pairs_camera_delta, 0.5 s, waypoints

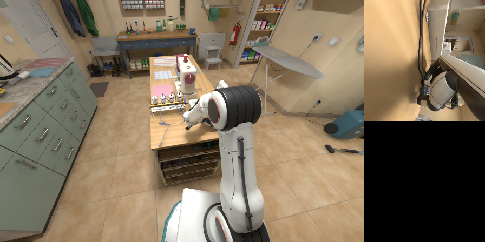R 270 22 900, 79 50 35, 16 -72 67, 11, tips 24 43 155, 25 90 156, 9 61 105, -14 57 94, -30 55 85. Camera 686, 0 -68 -74

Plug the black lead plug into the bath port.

position x=+0 y=+2 z=+3 grip=-1 thumb thumb_x=+0 thumb_y=+0 thumb_z=-1 index index_x=+0 index_y=+0 index_z=+0 middle middle_x=+0 middle_y=+0 middle_z=-1 ring ring_x=+0 ring_y=+0 ring_z=+0 little little_x=+1 little_y=+0 little_z=+0
